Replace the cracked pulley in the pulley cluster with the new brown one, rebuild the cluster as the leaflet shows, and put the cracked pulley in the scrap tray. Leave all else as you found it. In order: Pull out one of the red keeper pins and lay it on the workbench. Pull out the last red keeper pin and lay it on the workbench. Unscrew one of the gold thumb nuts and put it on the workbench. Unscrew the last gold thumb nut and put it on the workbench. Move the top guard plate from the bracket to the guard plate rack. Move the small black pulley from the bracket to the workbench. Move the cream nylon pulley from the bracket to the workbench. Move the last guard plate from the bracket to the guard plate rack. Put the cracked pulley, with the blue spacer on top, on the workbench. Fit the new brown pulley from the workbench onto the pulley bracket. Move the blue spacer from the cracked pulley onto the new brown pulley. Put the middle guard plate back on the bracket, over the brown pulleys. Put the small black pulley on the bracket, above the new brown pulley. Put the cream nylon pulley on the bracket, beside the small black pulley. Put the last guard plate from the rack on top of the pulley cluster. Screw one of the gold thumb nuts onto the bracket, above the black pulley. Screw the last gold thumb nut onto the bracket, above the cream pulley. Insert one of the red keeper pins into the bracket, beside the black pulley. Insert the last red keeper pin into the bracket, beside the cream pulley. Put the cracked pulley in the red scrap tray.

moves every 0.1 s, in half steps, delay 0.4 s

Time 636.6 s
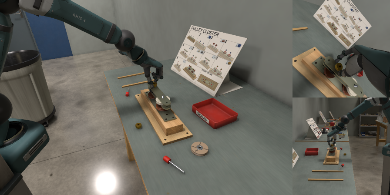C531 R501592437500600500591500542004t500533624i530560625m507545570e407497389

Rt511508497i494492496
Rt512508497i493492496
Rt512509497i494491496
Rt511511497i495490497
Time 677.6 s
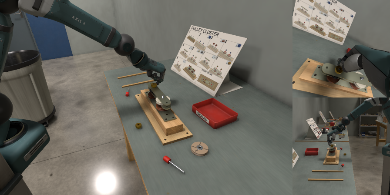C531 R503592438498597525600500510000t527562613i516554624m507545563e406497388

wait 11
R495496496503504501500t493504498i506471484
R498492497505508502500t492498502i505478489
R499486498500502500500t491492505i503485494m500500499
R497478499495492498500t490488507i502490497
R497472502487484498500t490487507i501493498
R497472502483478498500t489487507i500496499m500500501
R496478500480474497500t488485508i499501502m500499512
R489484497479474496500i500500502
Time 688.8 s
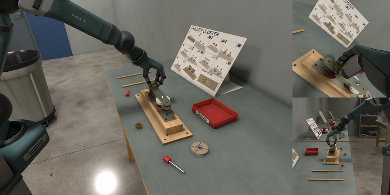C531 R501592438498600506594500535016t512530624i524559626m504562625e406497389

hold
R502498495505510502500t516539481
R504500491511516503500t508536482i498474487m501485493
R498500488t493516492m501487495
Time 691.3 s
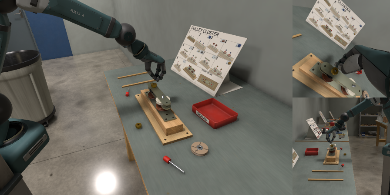C531 R503585438498600507594499534000t526547620i520550625m504554625e405496388

R500500500500500500500t498504499i499494498m500498499
Ri499495498
hold
R499500503i500497499
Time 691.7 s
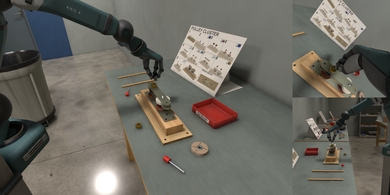C531 R501583437499600503592499538000t517540624i521553626m504551626e403495387

hold
hold
Rt500503499
hold
hold
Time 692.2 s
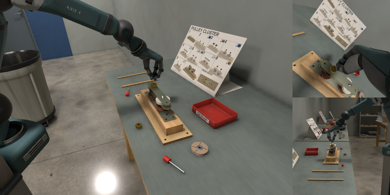C531 R501583437499600503592499538000t515541624i521551626m504549625e403496387

hold
Rt500500499i500501500m500499499
Rt499486503i500512503m501492489
Rt499471503i497538502m502488471
Rt499460501i496546499m502494458
Rt501465498i496539496m501501465
Rt501474496i496523495
Rt501484496i498511496
Rm500502497
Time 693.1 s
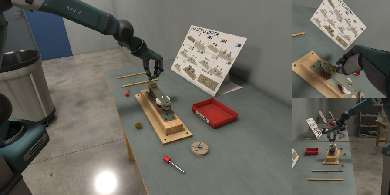C531 R501583437499600503592499538018t514522627i520573629m506538604e403496387

Rt500496499m500502497
hold
hold
R490502483t500515501i499484502
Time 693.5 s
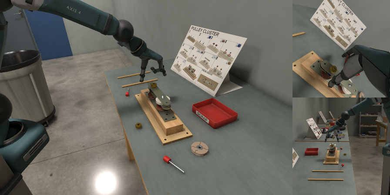C531 R501583437499600503592499538066t515492624i516603624m506541577e403496387

R480504463498504501500t500512501i499481502
R473504451498506501500t500514500i500483501
R472504445497506499500t500512500i500487500
R471506439497506499500t500514500i500489500
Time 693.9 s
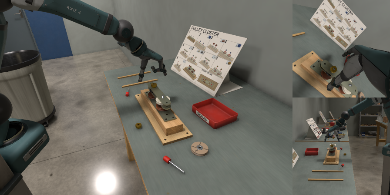C531 R501584437499600503592499538071t515488623i516605623m506543574e403496387

R468508433497508499500t500513500i500495500
R466516430498510501500t500505500i500496500
R464524431498510501500t500503500
R467538436498510501500t500502500
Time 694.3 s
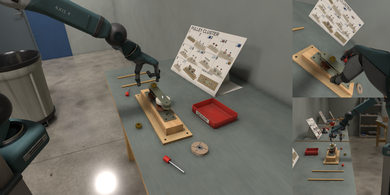C531 R496585427500600502594500535041t515506624i515582625m506543574e398493383

R472552442497508499500i500496500m500500499
R476564449497508499500t500502500i500499500m500501500
R479566459498508501500t500504500i500495500m500500499
R486564471t500501500i500501500m500500501
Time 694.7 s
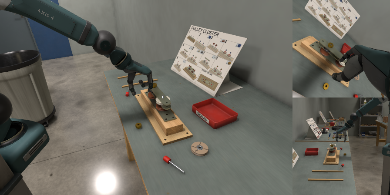C531 R488588413500600501596500529030t515515624i515577625m506543574e390491379

R492562486
R497556495
R497548499t500499500
R498528501
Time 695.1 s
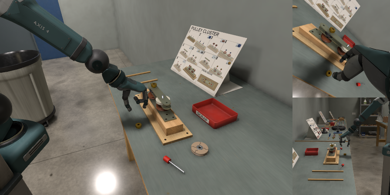C531 R484601404500600500597500523025t515518624i515574625m506544574e391491378

R500510500
hold
R500500500
hold
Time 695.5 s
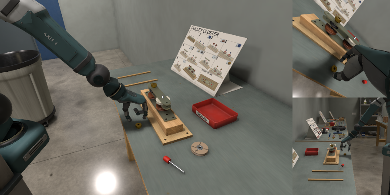C531 R483612403500600500597500523027t515518624i515576625m506544575e399493379

R503504501
R504508500502502499500
R504512500
R502512499
R502512499
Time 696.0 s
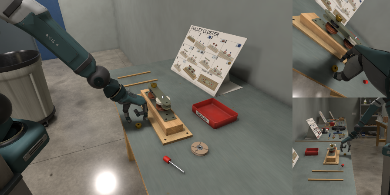C531 R483613403500600500597500523027t515517624i515576625m506544575e400493379

R502512499
R500512500
R500512500
R498512501
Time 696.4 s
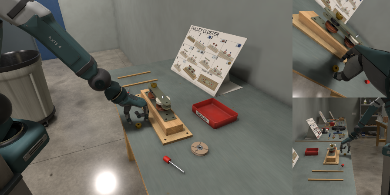C531 R484615403500600500598500522027t515517624i515576625m506544575e402494380

R498512501
R498510501
R500506500
R500504500
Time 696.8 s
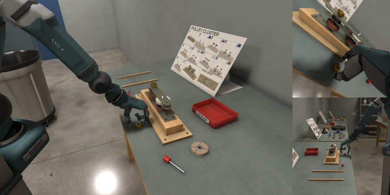C531 R484618403500600500598500522027t515517624i515576625m506544575e404495380

hold
hold
Rt500501500i500499500
Rt500505500i500495500
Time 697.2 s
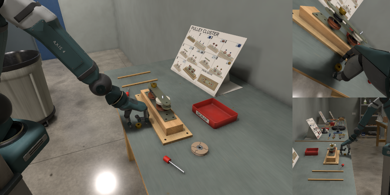C531 R483619403500600501597500522027t515517624i515576625m506544575e406496381

hold
Rt500505500i500495500
Rt500504500i500495500
Rt500504500i500495500
Rt500504500i500495500
Rt500504500i500495500
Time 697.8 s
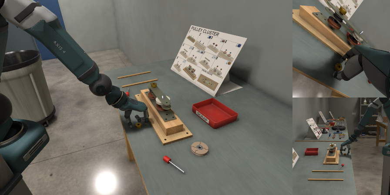C531 R483620403500600501597500522022t515521624i515572625m506544575e406496381

Rt500504500i500495500
Rt500504500i500495500
Rt500502499i500497499m500500499
Rt500507498i501492497m500500497
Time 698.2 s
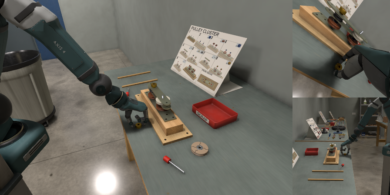C531 R483620403500600501597500522015t515525624i515567625m506544575e406496381

Rt501512497i502488496
Rt501513496i502488496m500500497
Rt501514497m500500497
Rm500500497
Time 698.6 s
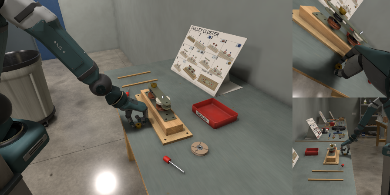C531 R483620403500600501597500522012t515527625i515564626m506544575e406496381

Rm500500497
Rm500500497
R502488499
R501470497m500500497
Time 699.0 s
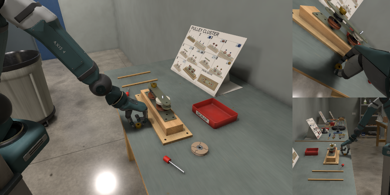C531 R483620403500600501597500522010t515528624i516563625m506544571e406496381

R499454498
R500446500498498501500m500500497
R504438503
R508434502
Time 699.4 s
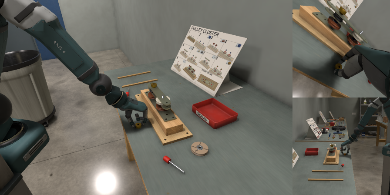C531 R484619403500600500597500522010t515528624i516563625m506544567e405496381

R515428503t502513496m500501498
R522426506
R527426508
R529426511
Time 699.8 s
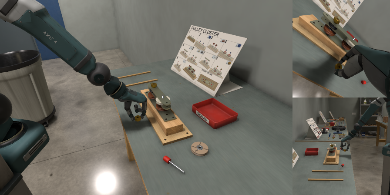C531 R484608403500600500597500523010t515528624i516563625m507544564e397492379

R537434516500498500500
R548446521
R558466523500498500500
R565484526
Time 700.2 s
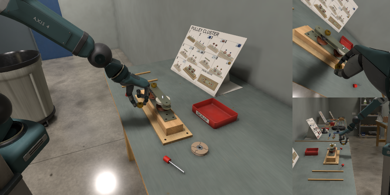C531 R488593404500600500597500523011t515529624i516564625m507545562e390490377

R563498527500498500500
R556508526
R538522520501498497500
R523532512
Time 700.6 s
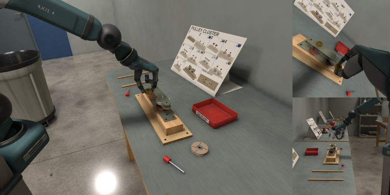C531 R497582408500600500597500524011t515529624i516564625m507545562e393491378

R510530506
hold
hold
hold
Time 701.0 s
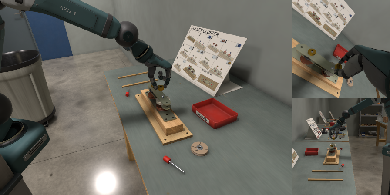C531 R508583413499600500597501526011t515529624i516564625m507545562e404495381

hold
hold
R498500501
R498502501
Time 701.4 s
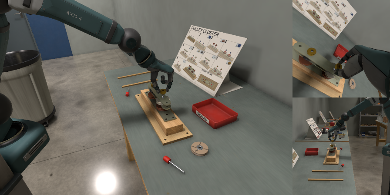C531 R510587414500600500597500526011t515529624i516564625m507545562e406496382

R498504501
R498504501
R498504501
R498504501
R500504500
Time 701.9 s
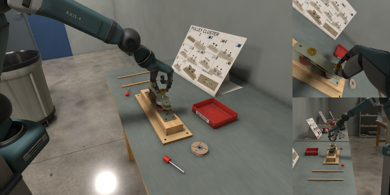C531 R510587414500600500597500526011t515529624i516564625m507545562e406496382

R500504500
R500504500
R500506500
R500506500
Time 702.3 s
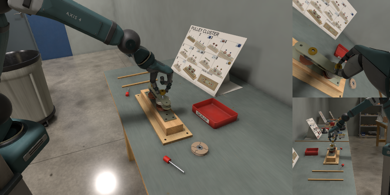C531 R509588414500600500597500526011t515529624i516564625m507545562e406496382

R500504500
R500504500
R500504500
R500504500
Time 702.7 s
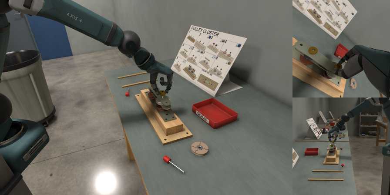C531 R509589414500600500597500526011t515529624i516564625m507545562e407496382

hold
R498502501
R498498501
hold
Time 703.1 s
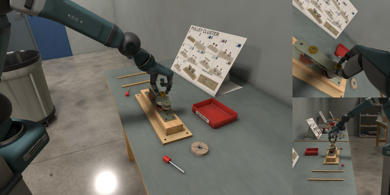C531 R509590414500600500597500526011t515529624i516564625m507545562e407496382

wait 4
Rt501508498i501492498m500500501
Rt500498500i500502500m500500502
Rt500495500i501505500m500500503
Rt496496500i505503500
Rt490500500i510500500m500500502
Rt485505500i513495500m500499502
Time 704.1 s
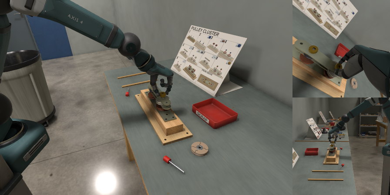C531 R509591414500600500597500526011t515529624i515564625m507545563e407497382

Rt487508500i512493500
Rt494508500i505492500m500500502
Rt503510499i498491498
Rt508511499i494489497
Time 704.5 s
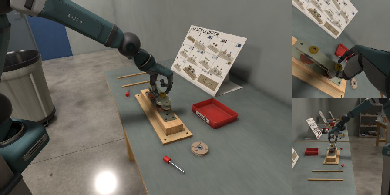C531 R509591414500600500597500526016t508526624i523567625m507545566e407496382

Rt510508500i495492498
R501500502i496494498m500500501
Rt510506499i495495498
Rt511507498i495495497
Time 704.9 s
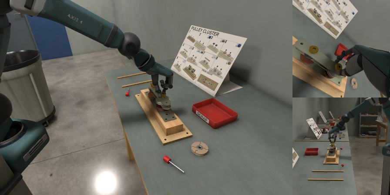C531 R509591414500600500597500526002t500534624i529557625m507545568e407496382

Rt512507497i494495497
Rt512508497i494494497
Rt512509497i494493497
Rt511510497i494492497
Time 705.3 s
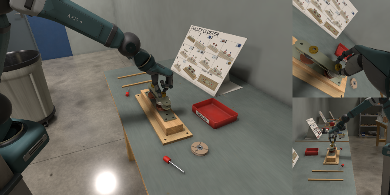C531 R509591414500600500597500526004t503533625i526558625m507545569e407496382

hold
Rt505500500i497501500
Rt503497500i499503500
Rt502496500i499505500
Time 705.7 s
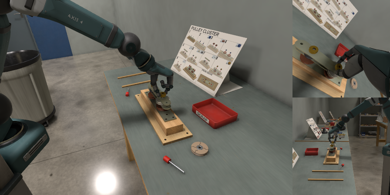C531 R509591414500600500597500526009t510529624i519563625m507545569e407497382

Rt499497500i501503500
Rt492499500i508501500
Rt486503500i514496500
Rt484507500i514493500
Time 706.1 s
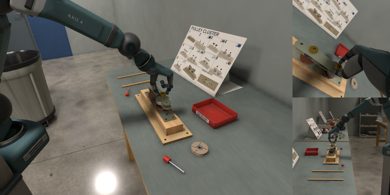C531 R509591414500600500597499526013t516527624i515566625m507545569e407497382

Rt490508500i508492500
Rt499510499i501491499
Rt507511499i496490498
Rt509511498i494490497
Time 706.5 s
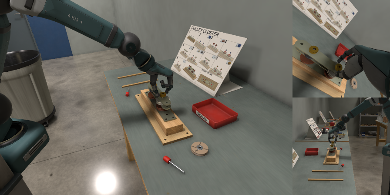C531 R509591414500600500597500526014t506526624i526566625m507545569e407497382

Rt510507499i496494498
Ri496495498
Rt510506499i495495498
Rt511507498i494495497
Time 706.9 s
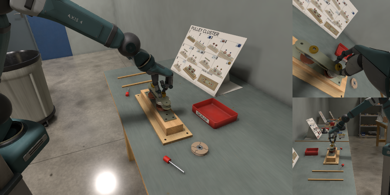C531 R509591414500600500597500526001t501534624i529557625m507545569e407497382

Rt512507498i494495497
Rt512509497i493494497
Rt512510497i494493497
Rt510511497
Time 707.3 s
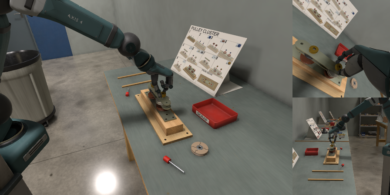C531 R509591414500600500597500526005t503532624i526559625m507545569e407496382

Rt508511497i498490498
Rt503499499i498502500
Rt503496499i499505500
Rt501496500
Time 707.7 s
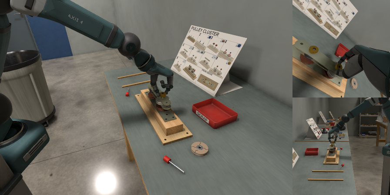C531 R509591414500600500597500526010t512529624i517563625m507545569e407497382

Rt495498500i505502500
Rt487501500i511498500
Rt484506500i515494500
Rt487508500i511492500
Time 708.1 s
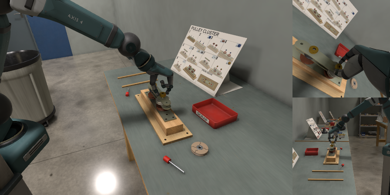C531 R509591414500600500597499526014t516527624i515567625m507545569e407497382

Rt495509500i504492499
Rt504510499i497490498
Rt509511499i494489497
Rt510508499i495493498
